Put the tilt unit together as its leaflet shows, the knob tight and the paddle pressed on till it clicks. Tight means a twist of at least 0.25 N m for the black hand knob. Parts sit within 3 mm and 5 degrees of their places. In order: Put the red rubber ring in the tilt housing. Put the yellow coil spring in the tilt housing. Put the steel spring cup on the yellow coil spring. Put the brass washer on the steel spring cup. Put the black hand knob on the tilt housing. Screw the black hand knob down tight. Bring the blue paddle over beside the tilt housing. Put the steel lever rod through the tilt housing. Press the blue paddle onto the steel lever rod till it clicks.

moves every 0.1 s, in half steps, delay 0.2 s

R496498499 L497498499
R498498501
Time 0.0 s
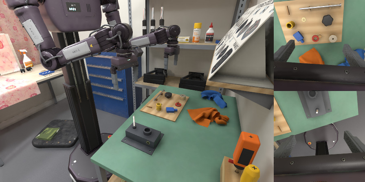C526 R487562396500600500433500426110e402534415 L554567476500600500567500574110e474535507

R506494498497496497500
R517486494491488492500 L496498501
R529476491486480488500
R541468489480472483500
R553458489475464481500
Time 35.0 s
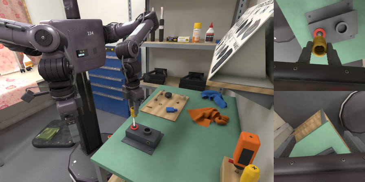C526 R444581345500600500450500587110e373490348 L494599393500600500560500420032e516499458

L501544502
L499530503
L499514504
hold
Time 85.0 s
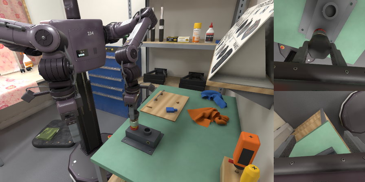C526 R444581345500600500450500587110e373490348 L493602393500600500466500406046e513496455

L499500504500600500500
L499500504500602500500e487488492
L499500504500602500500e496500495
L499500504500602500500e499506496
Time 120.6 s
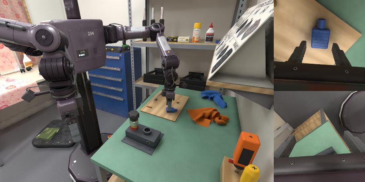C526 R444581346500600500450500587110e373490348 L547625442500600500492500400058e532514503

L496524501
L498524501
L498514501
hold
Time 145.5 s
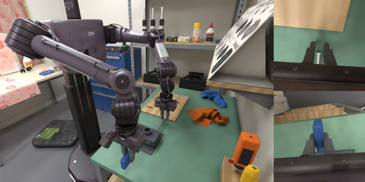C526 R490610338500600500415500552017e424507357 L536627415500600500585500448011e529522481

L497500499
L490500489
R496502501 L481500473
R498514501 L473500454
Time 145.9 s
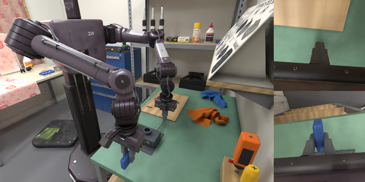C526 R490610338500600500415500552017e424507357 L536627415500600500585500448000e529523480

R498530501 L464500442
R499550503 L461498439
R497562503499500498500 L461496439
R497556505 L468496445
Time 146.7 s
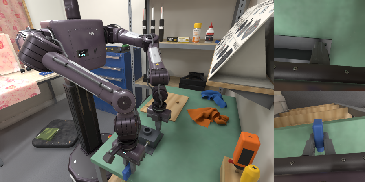C526 R490627338500600500415500552017e427517359 L523627392499600500585500448000e519526461

hold
hold
hold
hold
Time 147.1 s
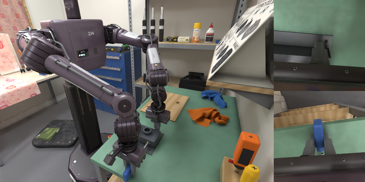C526 R490629339500600500415500552017e428519359 L522627391500600500585500448000e517527458

hold
R497496505
R499496509
R501498510500502500500
R501500510
R503498510
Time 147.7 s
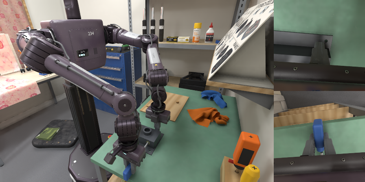C526 R490629340500600500415500552017e428519359 L522627391500600500585500448000e517527458

R504496511
R504498511
R503500510
R501500510
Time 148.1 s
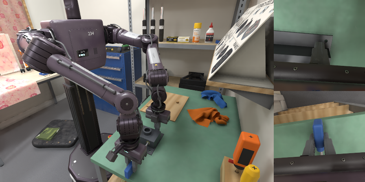C526 R491629342500600500415500553017e429519360 L522627391500600500585500448000e517527458

R501498510
R503498510
R503498510
R502498512
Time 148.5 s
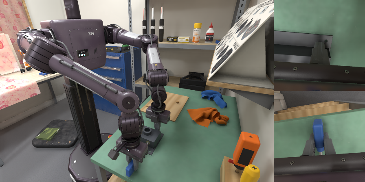C526 R493629344500600500415500553017e429519361 L522627391500600500585500448000e517527458

R502498514
R504498511
R503498510
R503498510
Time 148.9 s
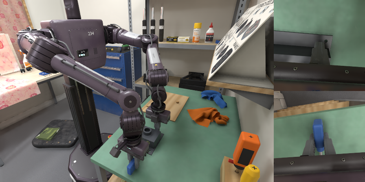C526 R494629345500600499415500553017e430519361 L522627391500600500585500448000e517527458

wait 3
R500498506
R499500504
R499500503
R496498501
R495498497
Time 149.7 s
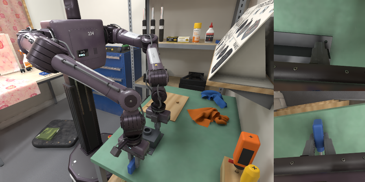C526 R494629346500600500415500553017e431519362 L523627391500600500585500448000e517527458

R497500497
R496500495
R494498496
hold
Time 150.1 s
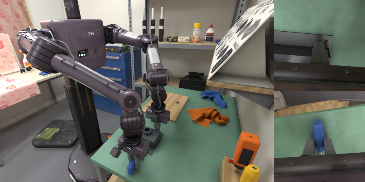C526 R494629345500600500415500552017e430519361 L522627391500600500585500448000e517527458

R494498494
hold
hold
R496498501500500500500
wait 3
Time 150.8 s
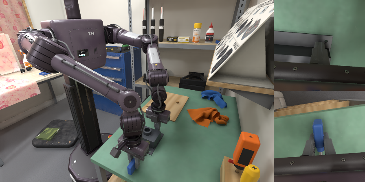C526 R494629345500600500415500552017e430519361 L522627391500600500585500448000e517527458

R497498503
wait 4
R498498501500500500514
R498498501500500500507
hold
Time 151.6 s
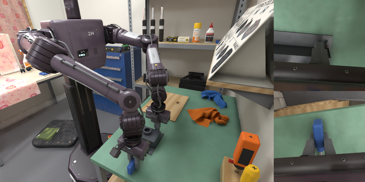C526 R494629345500600500415500552017e430519361 L522627391500600500585500448000e517527458

hold
hold
hold
hold
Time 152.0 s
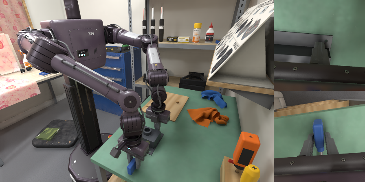C526 R494629345500600500415500552024e430519361 L522627391500600500585500448000e517527458

hold
R494498500
R489498497
R489498499498500501500
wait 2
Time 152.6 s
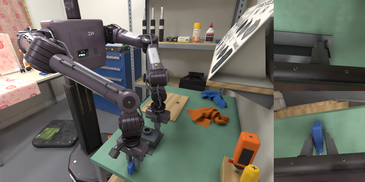C526 R493629345500600500415500552024e430519361 L522627391500600500585500448000e517527458

hold
R499498503500500500518 L496490506500500500540
R501496502 L497478509
R501486502 L504456518
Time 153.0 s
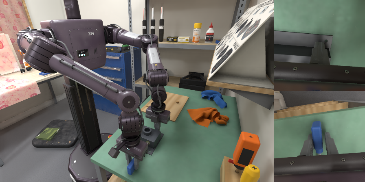C526 R492629345500600500415500552024e429519361 L522627391500600500585500448000e517527458

R499472503 L509438522
R499456503 L512424525e519452525
R496442501 L512420525500500500500e515432520
R492430496 L510420524e511430522
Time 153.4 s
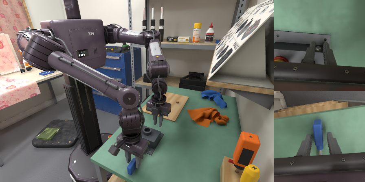C526 R493625345500600500415500552041e429517360 L524617394500600500585500448025e521522463

R489422493 L505424523e506444519
R488416489 L507442521e503458516
R491416490 L505462515e498466507
R492436494 L502480508e495478497
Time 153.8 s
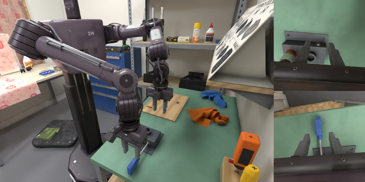C526 R492609344500600499415500552042e425508358 L526600399500600499585500448040e524507469

R492458494 Le496494495
R495480497
hold
hold
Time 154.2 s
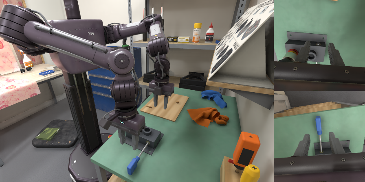C526 R490597342500600500415500552042e421500357 L527596401500600500585500448040e524502471

hold
L497498503
hold
hold
hold
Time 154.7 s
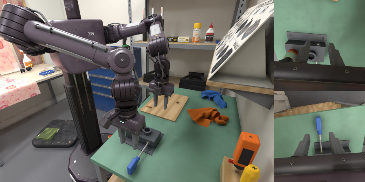C526 R490597342500600500415500552042e421499357 L527596401500600500585500448040e524502471

hold
hold
hold
hold
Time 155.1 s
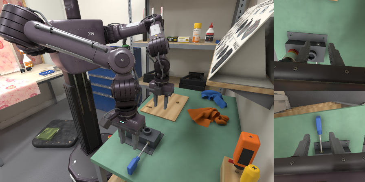C526 R490597342500600500415500552042e421499357 L527596401500600500585500448040e524502471

hold
hold
R496498501
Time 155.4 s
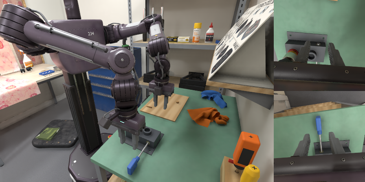C526 R490597342500600500415500552042e421499357 L527596401500600500585500448040e524502471

done
